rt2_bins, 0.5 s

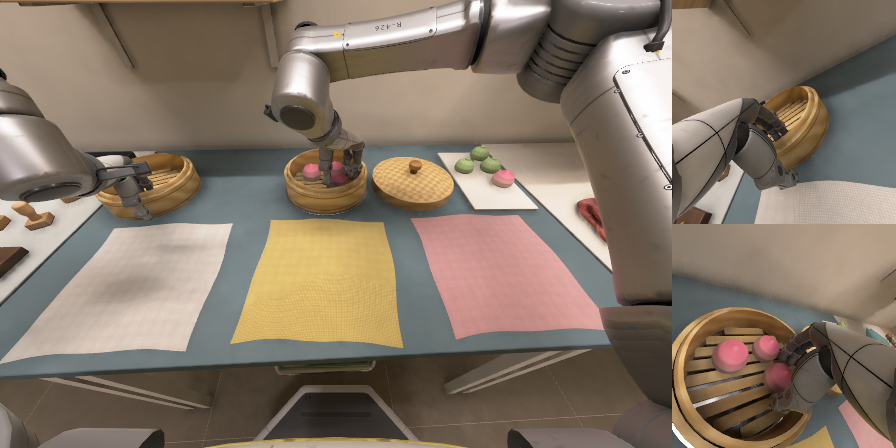R 581 -6 845, 0 0 -100, 76 -65 0, 55, tips 13 15 134, 26 86 136, 7 87 136, -11 43 71. L 501 406 841, 19 10 -98, -86 -47 -22, 55, tips 13 -15 134, 25 -86 135, 7 -87 135, -11 -87 131. Base. Head 0 46. Camera 135 2 1154, 69 0 -72, 0 -100 0

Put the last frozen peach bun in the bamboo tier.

0 129 121 157 128 128 128 106 128 126 128 128 129 128 127 130 128 128 128 128 128 128 128 128 128 128 121 128 128 128 128 128 128 128 128 128 128 128 128 128 128 128 128 128
